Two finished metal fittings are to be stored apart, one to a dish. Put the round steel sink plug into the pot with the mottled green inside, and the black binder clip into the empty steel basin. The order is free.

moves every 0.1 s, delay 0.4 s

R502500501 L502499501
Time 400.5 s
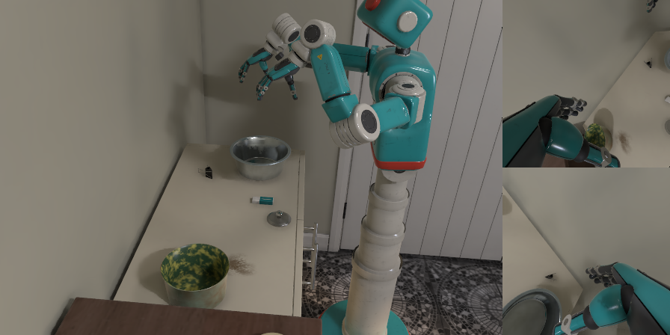C531 R504623564500600500400500509063t510492581i514569582m503570583r492570580l481569568e548615601 L516608502500600500600500491063t510508581i514431582m503430583r492430580l481431568e557614476

hold
Lr500507501l500501501
Li501500500m501500500r500528496l501516505
Li502500500r501542478l504536497
Lm501500500r502533465l505540479
Lr501515472l503525470
Lr500502486l501507477
Lr500500497l500500490
Lt500499500i500501500m500501500r500500496l500499495
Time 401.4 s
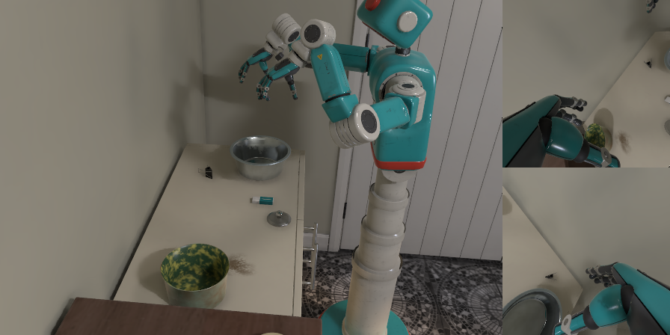C531 R504623564500600500400500509063t510492581i514569582m503570583r492570580l481569568e548615600 L516608502500600500600500490063t510508581i515431582m503430583r492459575l483450572e557614476

R504499506 L502501502t500493501i500507501m500510500
R506499512500502500500e503497512 L503503503500499500500t500493501m500505500
R510500522500504500500e507495523 L503506506500497500500t500494500i500506500m500505500e503499498
R515500533500505500500e511495532 L504509508500496501500t500497500m500501500e506498495
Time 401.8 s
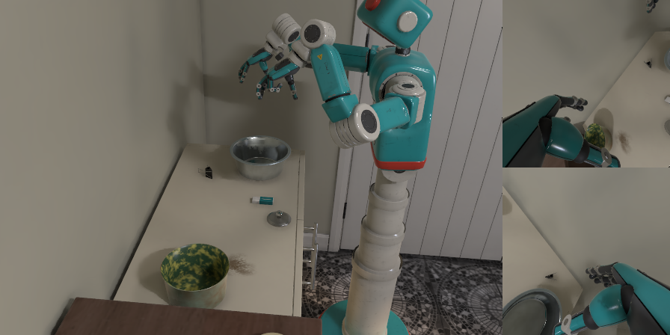C531 R504623564500600500400500509063t510492581i514569582m503570583r492570580l481569568e548615600 L516608502500600500600500491063t510508581i516431582m504430583r493474547l486474542e557614476

R519500541500505500500e517494539 L506511510500496501500t500490501i500504501m500507500e505501496
R521501545500506500500e522493540 L506512511500496500500t500498500i500501500m500501500e504502497
R521501547500507500500e525498537 L505513511500495500500t500486499i499507500m500506499r500500499l501500499e502499498
R520501547500507500500e526503533 L505514510500495500500t500503500i500498500m501500500r501500500l501500500e503498498
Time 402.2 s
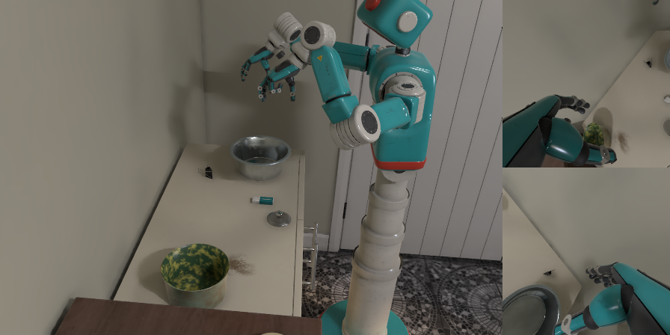C531 R505623569500600500401500512063t510492581i514569582m503570583r492570580l481569568e549614606 L516610503500600500600500493054t510501582i516438583m504437583r493474543l486474539e558614476

R520500547500507500500 L505514510500495500500t500504500i500498500m500499500e502500498
R520500547500507500500 L505514510500495500500r500500501e499500501
R520501547500507500500 L505513510500495500500m500499500
R520501546500507500500 L505513509500495500500
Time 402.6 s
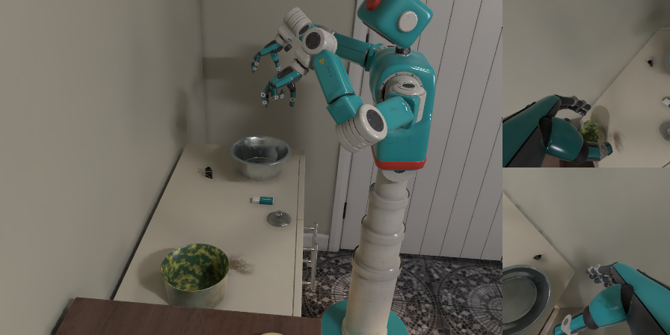C531 R513624588500600500402500521063t510492581i514569582m503570583r492570580l481569568e558612624 L518615507500600500600500499042t510494582i516442583m504441583r493474543l486474539e560614474

R519501544500506500500 L504514509500495500500
R517500542500506500500 L504513509500495500500
R515500536501505500500 L504511507500496500500
R513500529501504500500 L504508505500497500500
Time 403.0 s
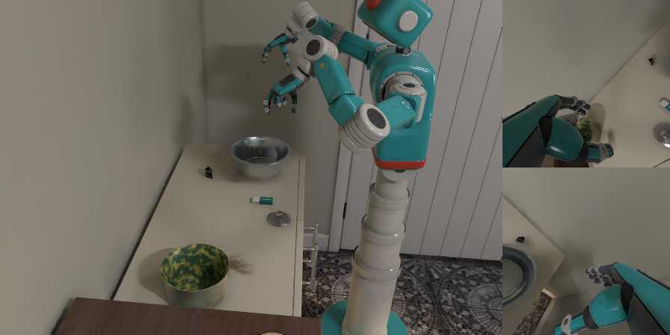C531 R520624608500600500405500531063t510492581i514569582m503570583r492570580l481569568e571614637 L519622511500600500600500507047t510497583i516440583m504440583r494474544l486474539e561614473

R510500521500504500500 L503506504500497500500e497499501
R507500513 L502504502e499497501
R504499507 L502502501e499499500
R503499502 Le499500500
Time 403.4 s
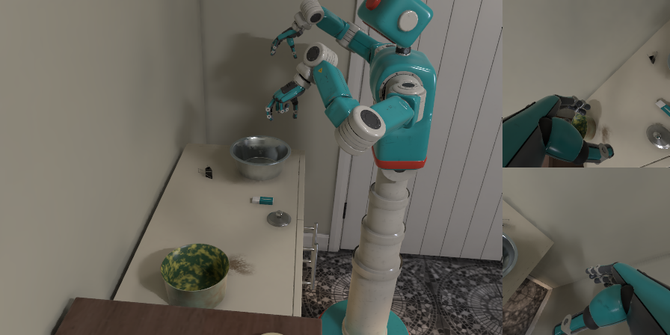C531 R526625626499600500408499539063t510492581i514569582m503570583r492570580l481569568e584615643 L521627515500600500599500514047t510497582i516440583m504440583r493474544l486474539e559616474

hold
hold
hold
hold
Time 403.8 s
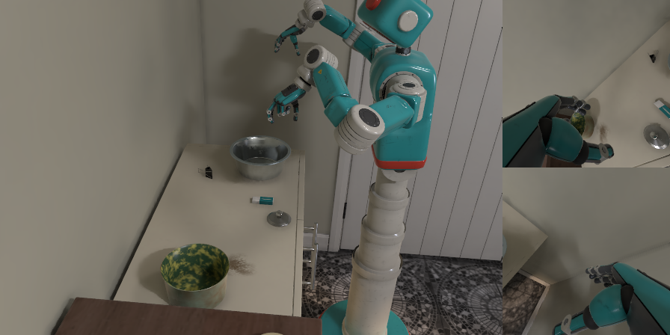C531 R529625633499600500410500543063t510492581i514569582m503570583r492570580l481569568e589615645 L521629517500600500599500517047t510497582i516440583m504440583r493474544l486474539e559616475

hold
R502499498 L502499499
hold
L502499499
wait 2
L501500499
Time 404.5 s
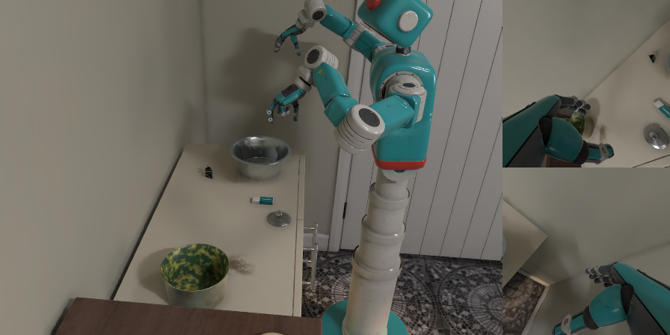C531 R529625633499600500410500543063t510492581i514569582m503570583r492570580l481569568e589615645 L521629517500600500599500516047t510497582i516440583m504440583r493474544l486474539e559615475

R501502500e496504499 L501503499e498505501
R501507500e495510499 L501508499e497512502
R501512499e494516500 L501513500e496518502
R501517499e494521500 L501517500e495524503
R501522499500500499500e494526500 L502522499e495528503
R502526500e495529500 L502526499e496531502
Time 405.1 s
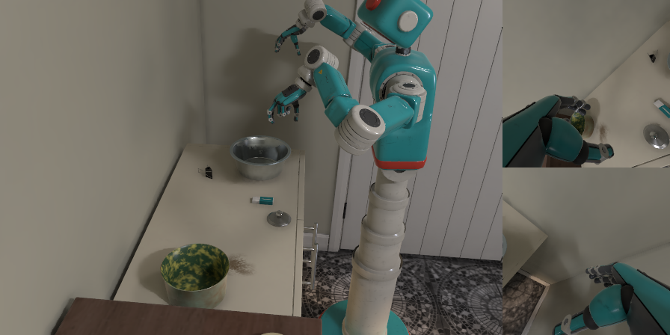C531 R529625633499600500410500543063t510492581i514569582m503570583r492570580l481569568e589616645 L521630516500600500599500516047t510497582i516440583m504440583r493474544l486474539e559616474

R501529500e498529501 L501529500e497532501
R501527499e499526501 L501527500e497529501
R501523499e497525500 L501523499e497526502
R502520499e496523500 L501520499e497523502
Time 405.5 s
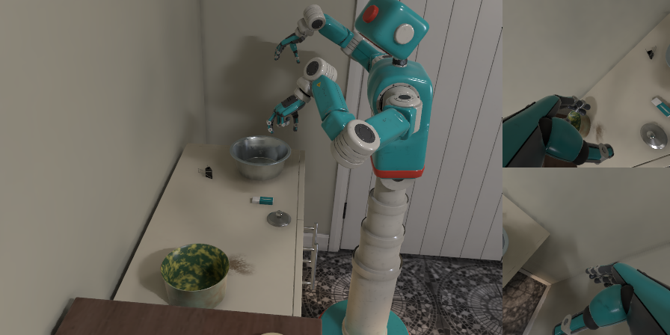C531 R529633633500600500410500543063t510492581i514569582m503570583r492570580l481569568e588625645 L521638516500600500599500516047t510497582i516440583m504440583r493474544l486474539e557626475

R501517499e496520500 L501517500e496520502
R501519500e497521500 L501519500e496522502
R501520500e497523500 L501520499e496523502
R501521499e496524500 L502521499e496524501
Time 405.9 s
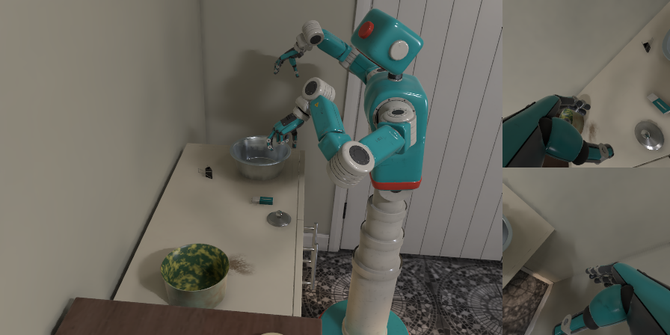C531 R529645633500600500410500543063t510492581i514569582m503570583r492570580l481569568e588636645 L521649516500600500599500516047t510497582i516440583m504440583r493474544l486474539e557638475

R502521499e496525500 L502521499e496525502
R502521500e496524500 L501521499e496525502
R501520500e496523500 L501520500e496523501
R501521499e496524500 L501521500e497522501
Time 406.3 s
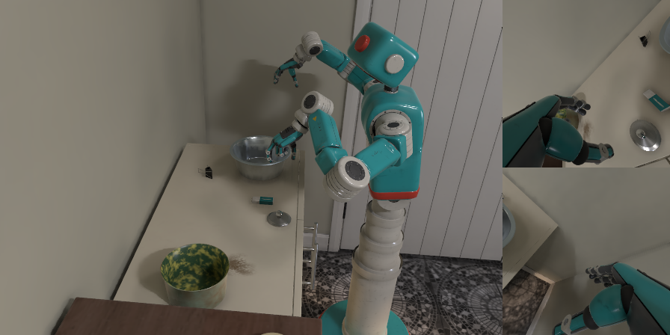C531 R529653633500600500410500543063t510492581i514569582m503570583r492570580l481569568e587645645 L521658517500600500599500516047t510497582i516440583m504440583r493474544l486474539e555648475

R501519499e496522500 L501519499e498520500
R501517499e497520500 L501518499e498517500
R502518499e497520500 L502518499e498518500
R502518500e497521500 L502518499e497518500
